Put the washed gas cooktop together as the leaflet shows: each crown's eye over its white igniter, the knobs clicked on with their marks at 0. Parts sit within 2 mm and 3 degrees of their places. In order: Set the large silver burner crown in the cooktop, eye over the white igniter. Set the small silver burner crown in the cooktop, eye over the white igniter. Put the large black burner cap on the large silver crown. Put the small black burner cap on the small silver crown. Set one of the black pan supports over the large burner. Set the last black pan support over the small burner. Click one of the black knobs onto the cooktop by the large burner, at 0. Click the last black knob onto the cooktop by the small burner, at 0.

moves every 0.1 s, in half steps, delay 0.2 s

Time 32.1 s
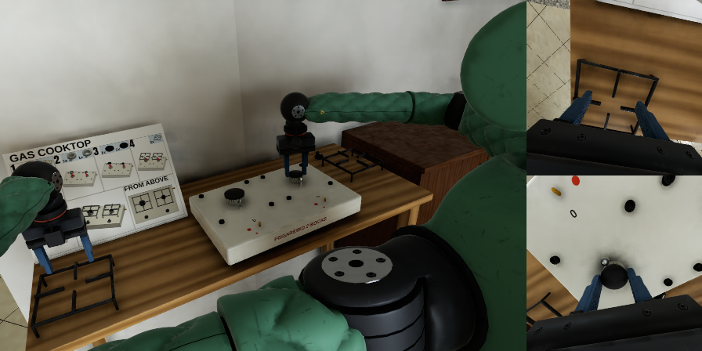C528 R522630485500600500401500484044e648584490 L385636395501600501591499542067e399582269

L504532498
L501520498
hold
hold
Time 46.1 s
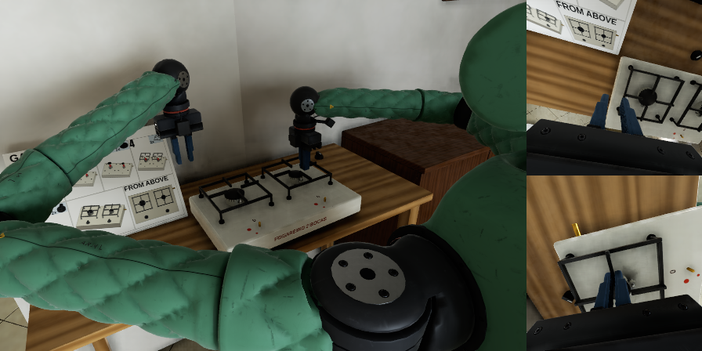C528 R529627490501600500549499413005e655584489 L445598451501600501587499550021e395576339

L516502519
L527504535500506500500
L539504551500512500500
L552508571500518500500e526500589
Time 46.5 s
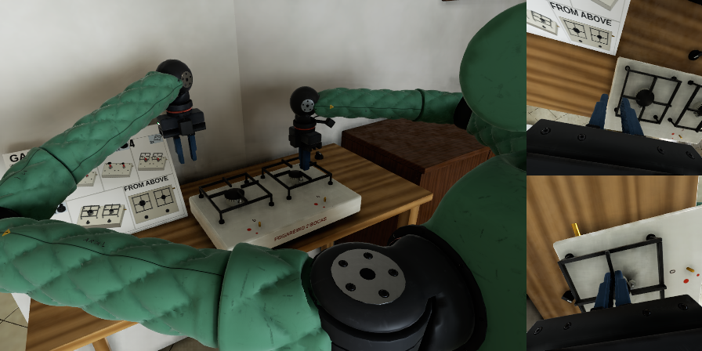C528 R529627489501600500549499413005e655584489 L447599453501600501587499549033e396576342

R503496500 L560510584502522501500
R503486500 L562512588502526501500
R503476500 L563516586502528501500
R508462513500492500500 L564522585500530500500
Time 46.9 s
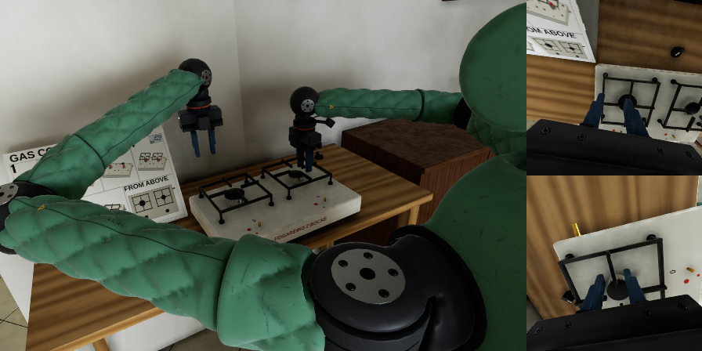C528 R529627490501600500549499413033e655584489 L458601469501600501593499536033e401576358

R515454531500482500500 L564526585500532500500e549510596
R524456558502472501500 L564530585502532501500
R530468577502464501500 L561532580502532501500
R536480589500456500500 L559542578502532501500
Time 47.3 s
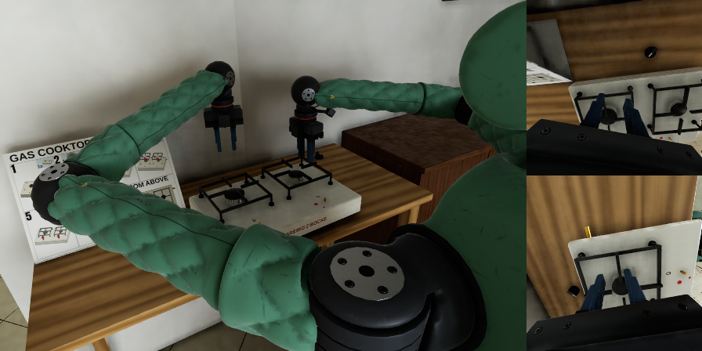C528 R531619494501600500556499417033e656580489 L471607488501600500599499514033e410577378

R538488593500452500500 L556548576503530500500
R538496593502450501500 L550560570503528500500e554530572
R537500595502446501500 L546570562500528500500e554534565
R534506592500446500500 L536572546502524501500e543536549
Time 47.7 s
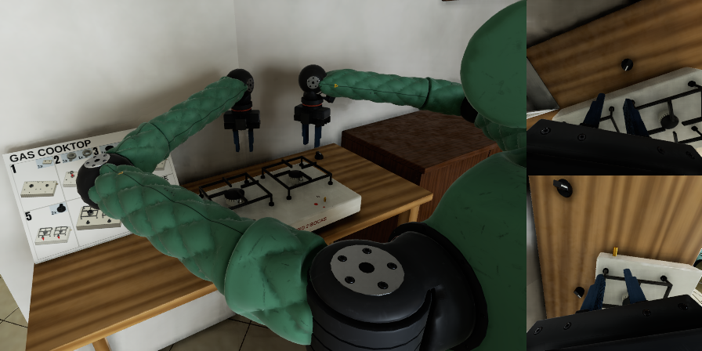C528 R538616514500600500580500440033e661579488 L483617505501600500600499491033e420580394

R531510590500446500500 L525570531503518500500e531538533
R531518590503446500500 L513562517503514500500
R529522589503446500500 L506546509500510500500
R528534583500448500500 L502532501500506500500
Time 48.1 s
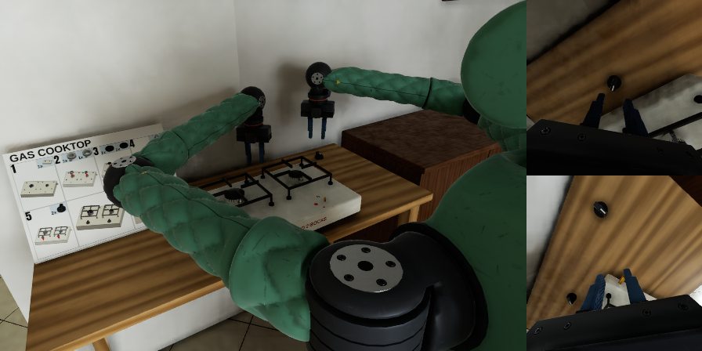C528 R546618534500600499597500476033e663580488 L490633514501600500597499475033e428587403

R528544580500452500500 L500520497
R524552565502460501500 L498506496
R519556549503466500500
R512552531503474500500
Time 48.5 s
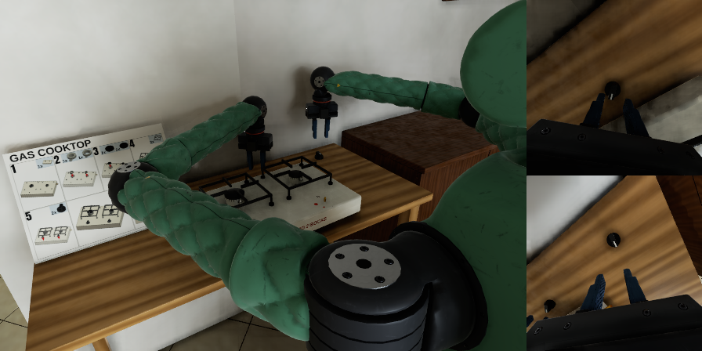C528 R552627552500600499599500512033e662582488 L490639515501600500596499471033e429590404

R507544518502482501500
R502528507502490501500
R500516500501494498500
R498506496
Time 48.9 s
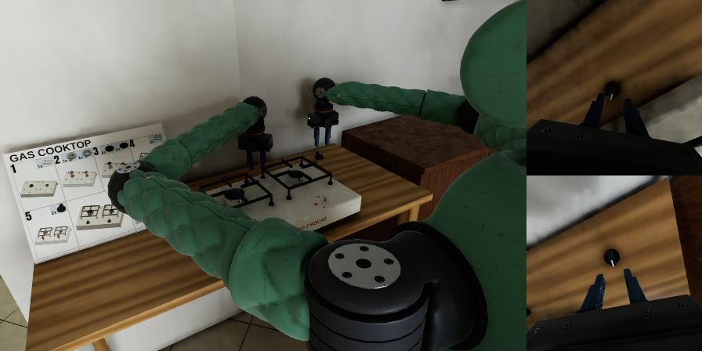C528 R554638559500600500596501529033e661587488 L490639515501600500596499472033e429591404

R498500496500498500500
hold
hold
hold
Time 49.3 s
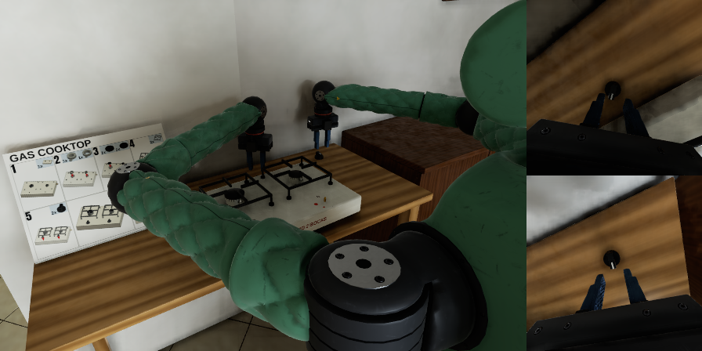C528 R554640558500600500595500531033e661588488 L490639515501600500596499472033e429591404

hold
L498498496
R498496496
hold
L498496499
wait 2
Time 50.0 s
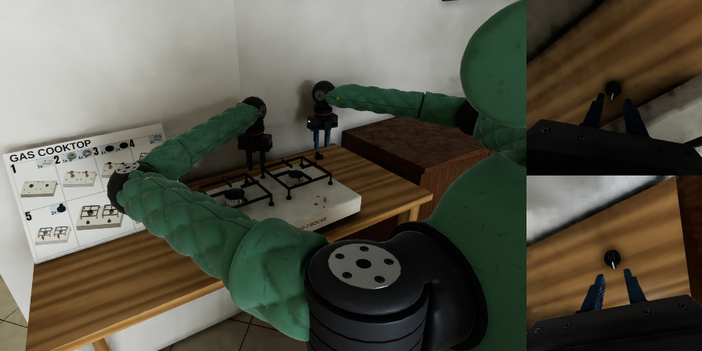C528 R554640558500600500595500531033e661588488 L490640515501600500596499472033e429591404

L500512497
L497528498500502500500
L497540500
L499538502
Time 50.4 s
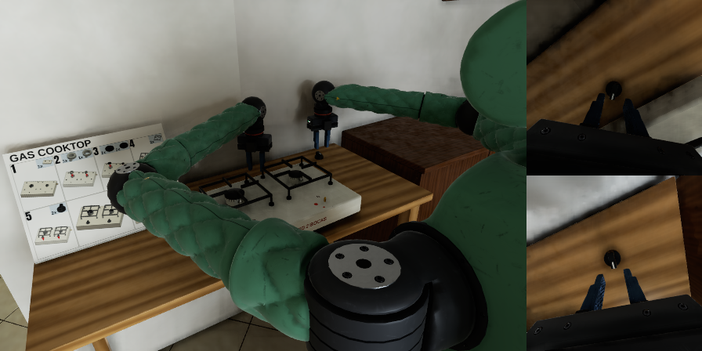C528 R554640558500600500595500531033e661588488 L490640515501600500596499472033e429591403

L500530500
L500518497
L501508496
L500502497
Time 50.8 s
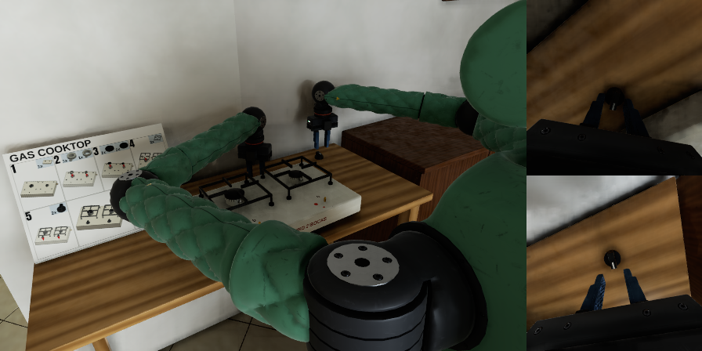C528 R554640558500600500595500531033e661588488 L489649515501600500596499471033e429596403

Le510504510
hold
hold
L501496498500500500466
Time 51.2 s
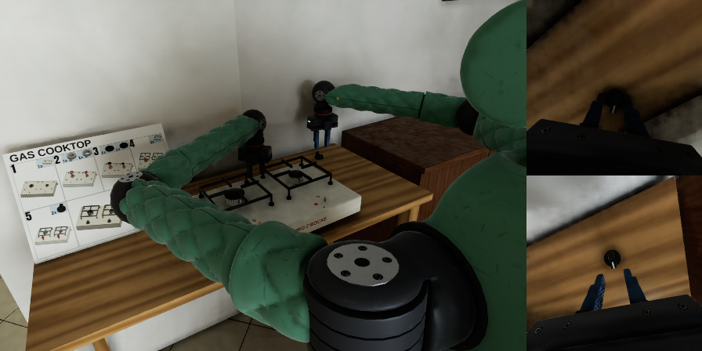C528 R554640558500600500595500531033e661588488 L489650515501600500596499471033e429596403

hold
hold
hold
L500496497
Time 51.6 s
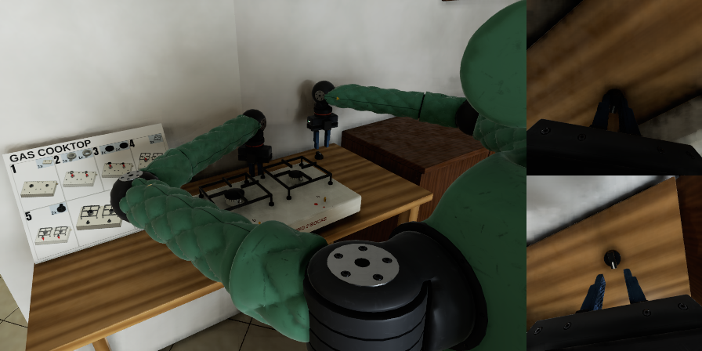C528 R554640558500600500595500531033e661588488 L489650515501600500596499471011e429596403

L500488497
L500476497
L501456496502502501500
L500438493500508500500
L501422486500522500500e500468503
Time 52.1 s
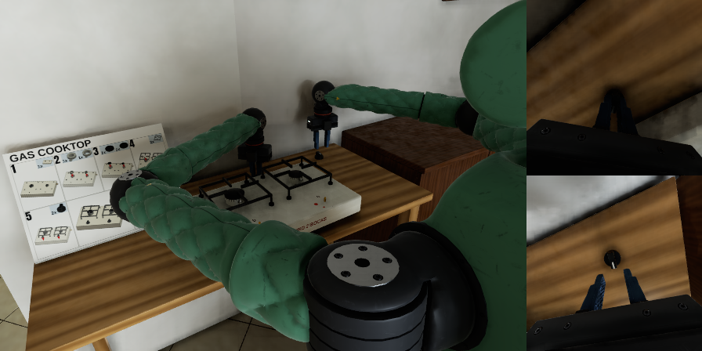C528 R554640558500600500595500531033e661588488 L489648515501600500596499471011e429595403

L503412475500536500500e495462496
L505414456500546500500e488466489
Re482504501 L507420440498552499500
L501436431498552499500
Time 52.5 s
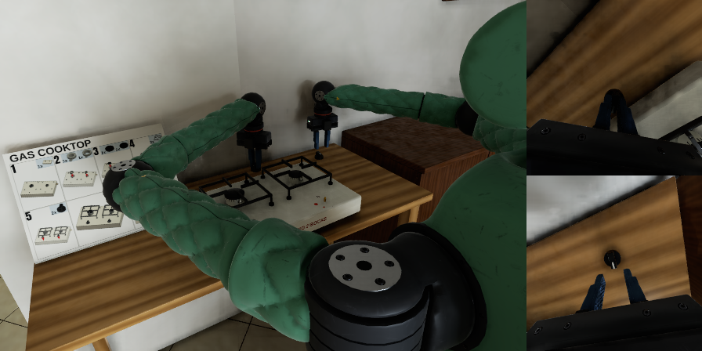C528 R554640558500600500595500531033e661589488 L489634512501600501590500457011e427587402

L501444424500556500500
L502460420500556500500
L502464420498558499500
L505470416498560499500
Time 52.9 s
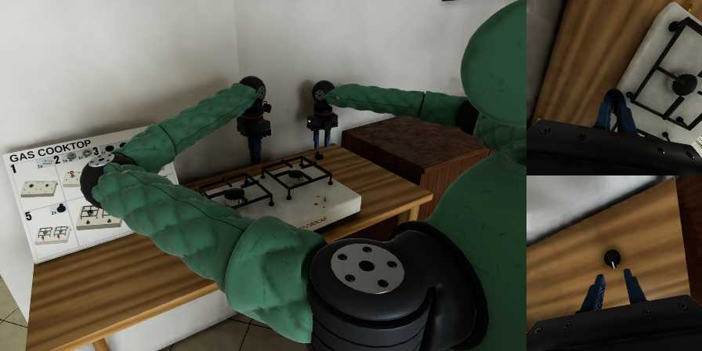C528 R554640558500600500595500531033e661588488 L490619498501600501566500425011e420581394

L508476419497560500500
L506482418497560500500
L506486418500560500500e477500461
L505490416500560500500
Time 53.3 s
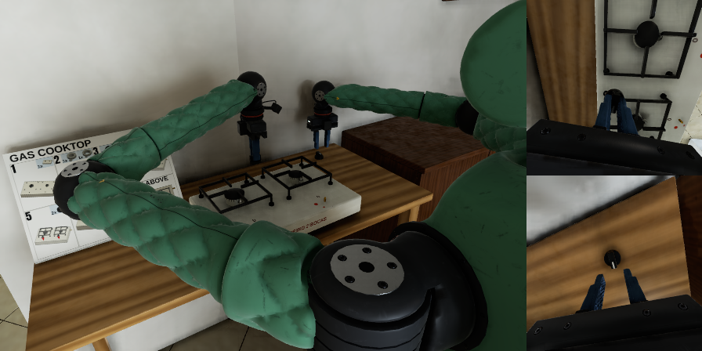C528 R554640558500600500595500531033e661588488 L491613481501600500528500404011e413580384

L504492414498560499500
L504494414498560499500
L507500413498558499500
L508508412500558500500
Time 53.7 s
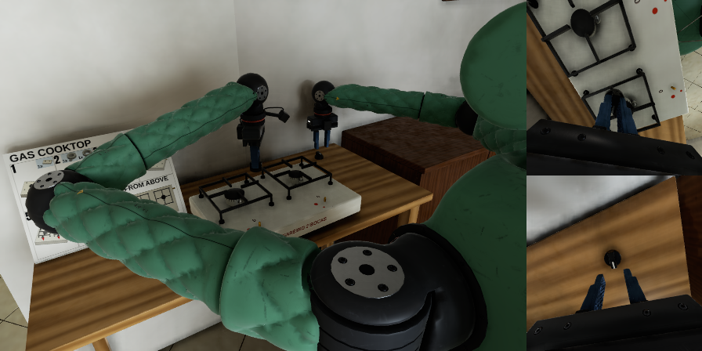C528 R554640558500600500595500531033e660588488 L492611464500600500484500401011e407580373

L505512412500556500500e478514449
L505520412497554500500e478512449
L505526412497552500500
L507534423500546500500
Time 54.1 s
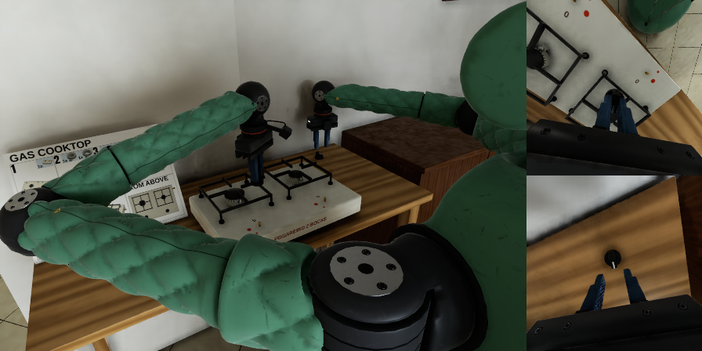C528 R554640558500600500595500531033e660588488 L492613445500600500444500417011e402582361

L507536440500536500500
L503540460498528499500
L503538475498520499500
L502526487500512500500
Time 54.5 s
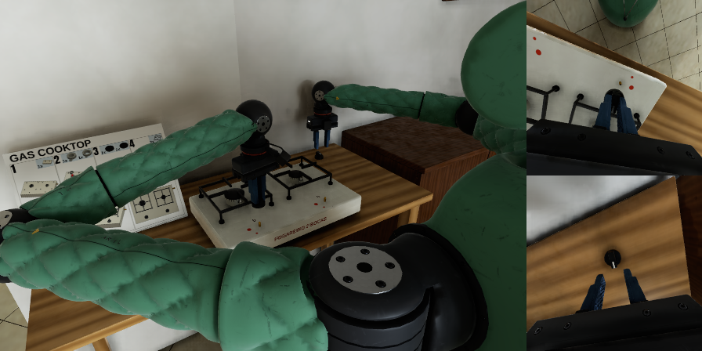C528 R554639558500600500595500531033e660588488 L493620429500600500420499440011e398585350

L502516494502508501500
hold
hold
L503496500
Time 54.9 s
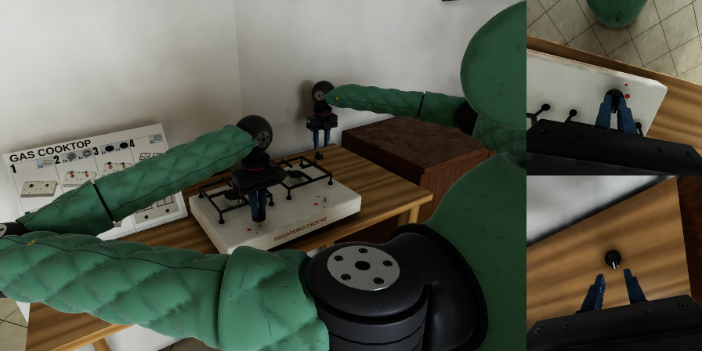C528 R554640558500600500595500531033e660588488 L493627426500600499414499450011e397589347

hold
hold
hold
L504496501
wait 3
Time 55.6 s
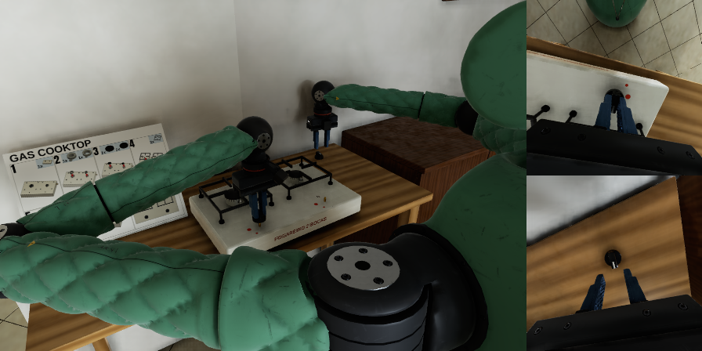C528 R554640558500600500595500531033e660588488 L493627426500600499413499450011e397589347

L503498500
L504500498
L502502497
L502504497
L501506498
L503508500
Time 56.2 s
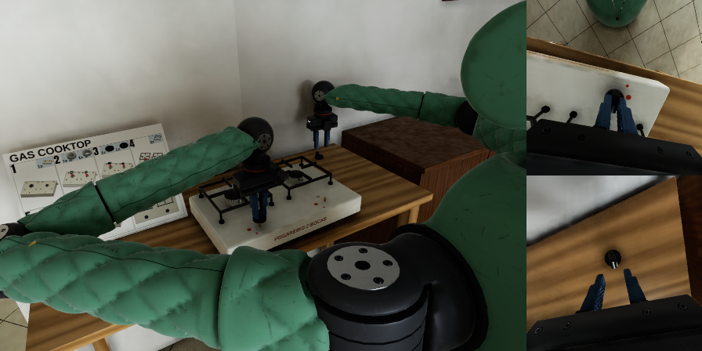C528 R554640558500600500595500531033e660588488 L494627426500600499413499450011e397589347

L503508500
L502506497
L502506497
L501508498
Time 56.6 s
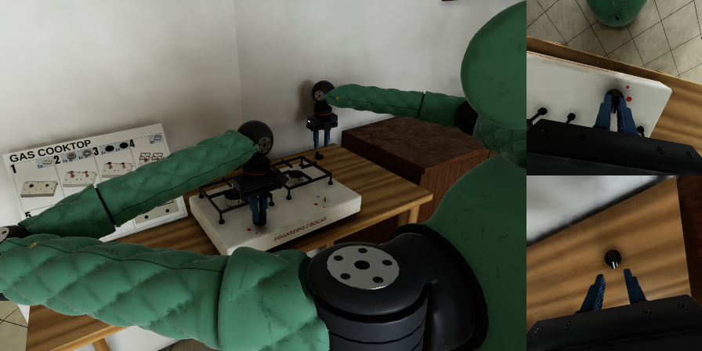C528 R554640558500600500595500531033e660588488 L493630426500600499413499450011e397590347

L503508500
L504506498
L501506498
L501506498
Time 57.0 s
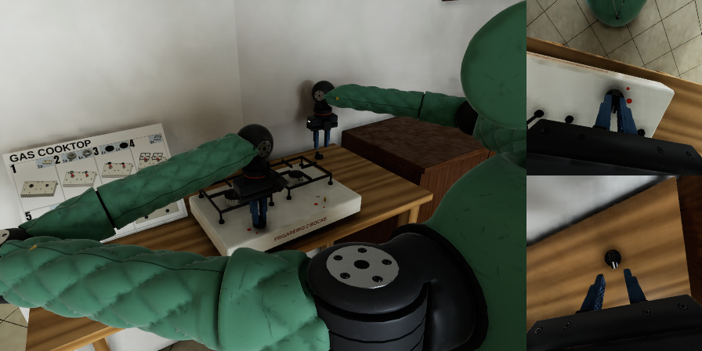C528 R554640558500600500595500531033e660588488 L493632426500600499413500450011e397591347

L501504498
hold
hold
L502500497
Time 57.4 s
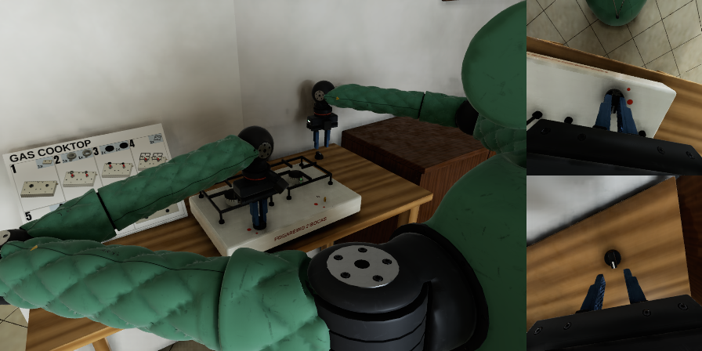C528 R554639558500600500595500531033e660588488 L493633426499600500413499450011e397592346

L502498497
L502496497
hold
hold
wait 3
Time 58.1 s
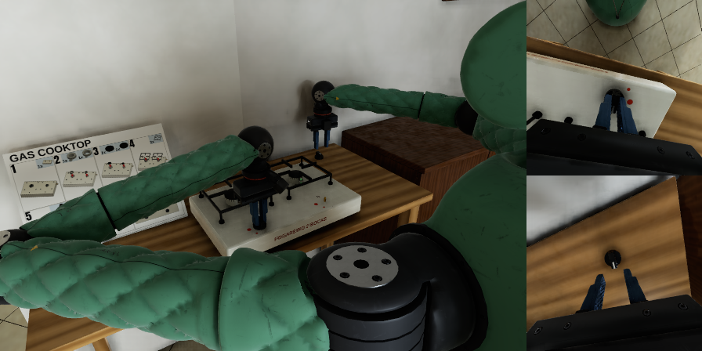C528 R554640558500600500595500531033e660588488 L493633426500600500413499450011e397592346

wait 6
R503512500 L502494497497500500517
R504526498
R502536497 L504494498500500500500
R502536497 L503496500
R503530500
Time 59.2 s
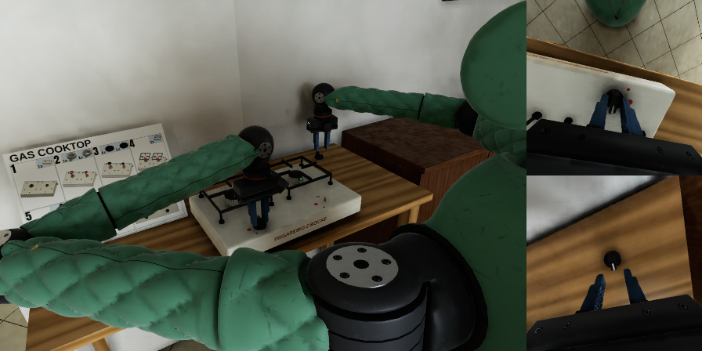C528 R554642558500600500595500531033e660590488 L493632426499600499413499450028e397592347

R503520500
hold
R502500497
hold
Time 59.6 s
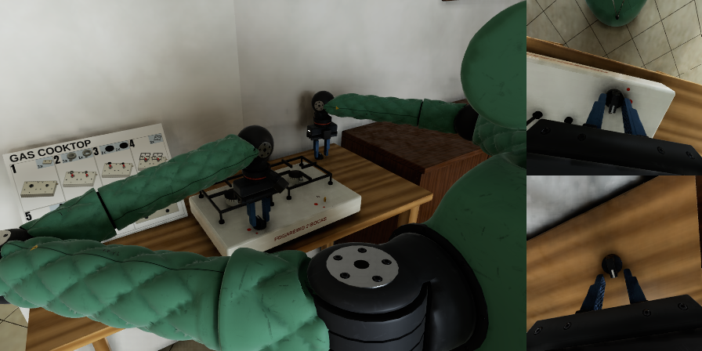C528 R554649558500600500595500531033e660593488 L493632426499600499413499450028e397592347

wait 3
R503498500
hold
R503498500
hold
hold
R503496500500498500466 L501490498
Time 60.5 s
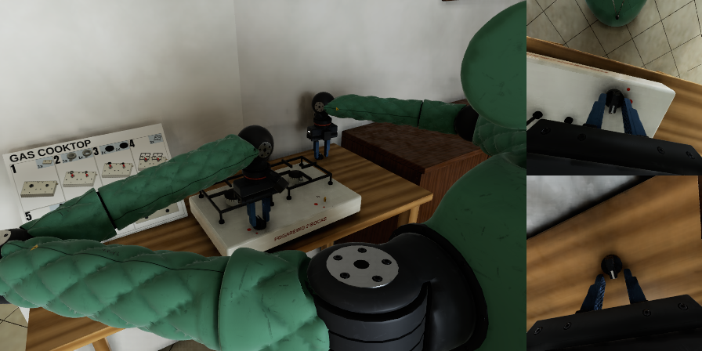C528 R554650558500600500595500531033e660593488 L493632426499600499413499450028e397592347

L502478497e499490504
L501458496e501480506
R502498497 L500440497
L495424496
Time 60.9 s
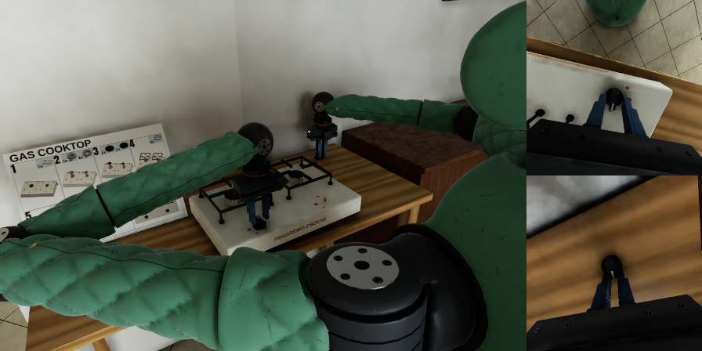C528 R554650558500600500595500532011e660593488 L493629426499600499413499450028e397590347

L489412492
L475404484
R501496498 L459406475
R501488498 L443416466e487470440
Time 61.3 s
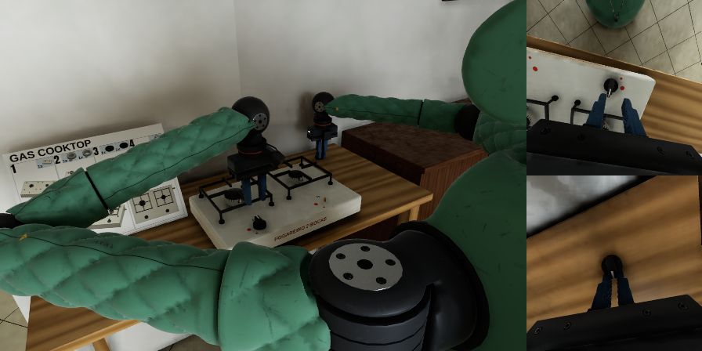C528 R554650558500600500595500532011e660593488 L491613425499600499413499450028e397584346

R501474496 L435434460
R504452488 L434456458
R507432478502498501500 L440474463
R510422456500496500500 L451492469
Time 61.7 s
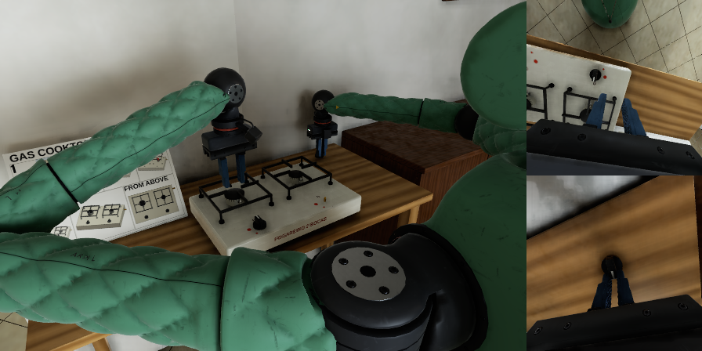C528 R554647558500600500595500532011e661592488 L478597418500600500413500450028e394577333

R513420432 L465504477
R513424415499496502500 L479510485
R514434403499494502500 L490508493
R514452396498494499500e532484494 L500504497
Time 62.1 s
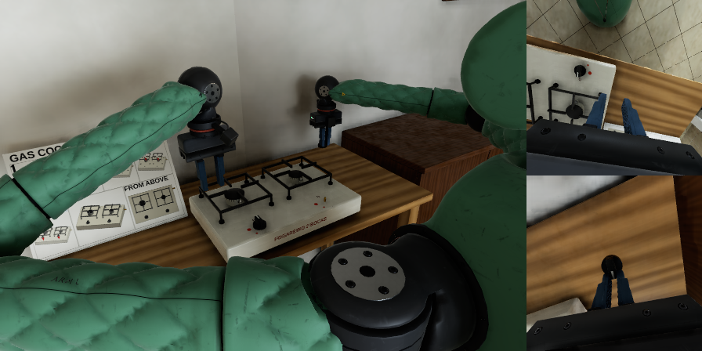C528 R556631547500600501594500534011e667586487 L468597412500600499413499450028e393578319

R512462392498494499500e528486493 L501500498
R509468390497494500500e525492493
R504474384497494500500
R495478382
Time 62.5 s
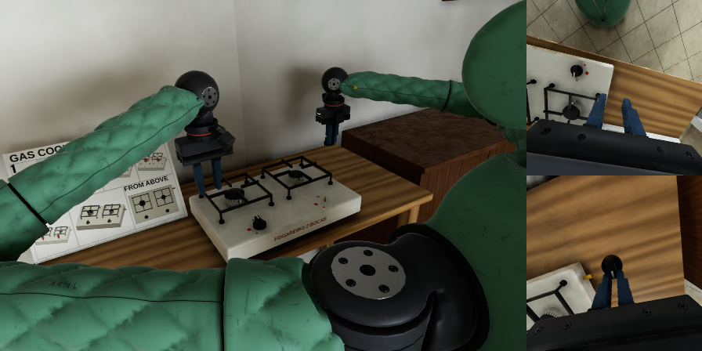C528 R558621525500600501592499538011e677581485 L467598411500600499413499450028e393578317

R490482383497494500500
R483486385497494500500
R479492387500494500500
R472498387500494500500e468498509
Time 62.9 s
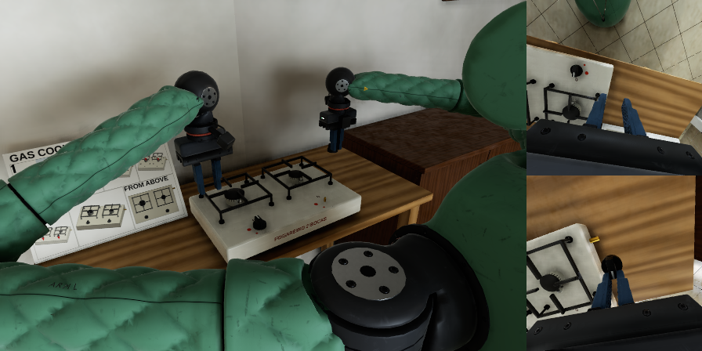C528 R556617500500600500591500542011e681580484 L467598411500600499413499450028e393578317

R468502385497494500500e457498511
R464506384497496500500
R460510389500496500500
R463516403500496500500
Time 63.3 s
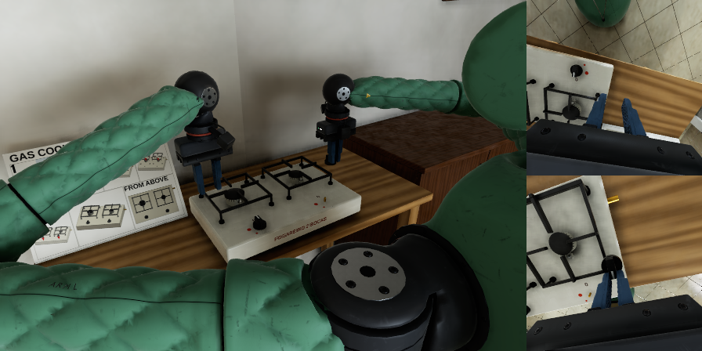C528 R550617477500600500589500545011e676579485 L467598411500600499413499450028e393579317

R467520416497496500500
R478526439
R485528459500498500500
R493524475
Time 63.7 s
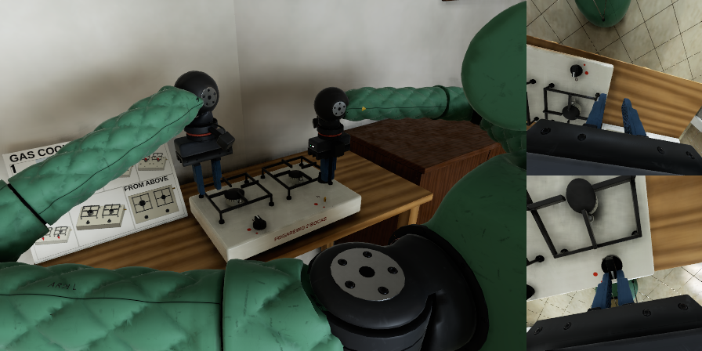C528 R542621457500600500588500548011e664581488 L467598411500600499413499450028e393578317

R498514486
R501506496499500502500
hold
hold
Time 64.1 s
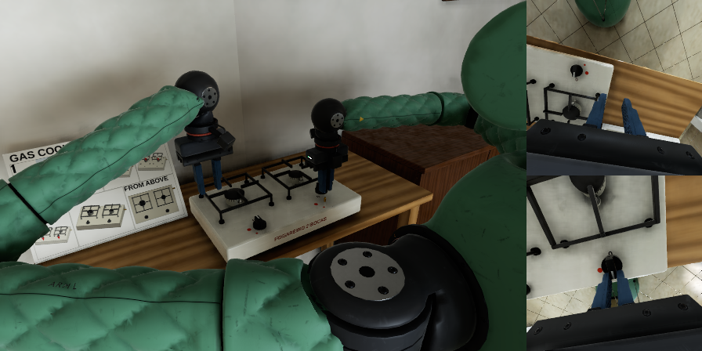C528 R540626453500600500587500548011e660584489 L467598411499600499413499450028e393578317

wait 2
R503500500
R503504500
R504506498
R504506498
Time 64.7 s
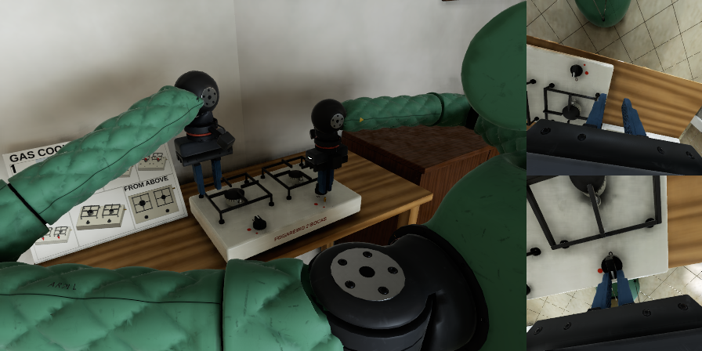C528 R540627453500600500587500549011e661584488 L467598411499600499413499450028e393578317

R501506498
R501508498500498500500
R504508498
R504510498
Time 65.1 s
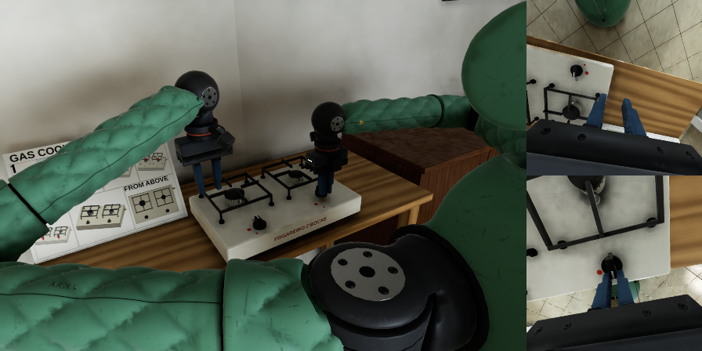C528 R540629453500600500587500549011e661585488 L467598411499600499413499450028e393578317

R504514498
R503498500500500500500
hold
hold
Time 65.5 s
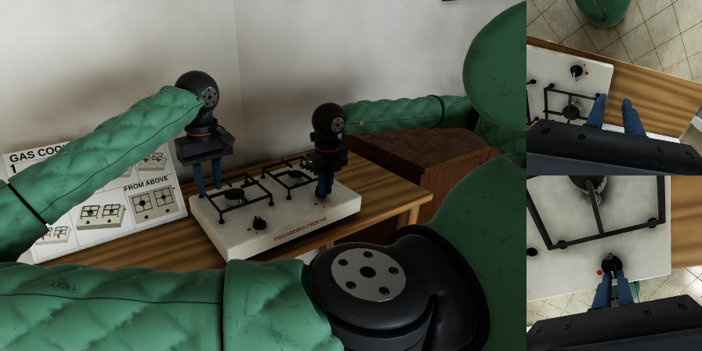C528 R540629453500600500587500549011e661586488 L467598411499600499413499450028e393578317

hold
hold
hold
R502496497
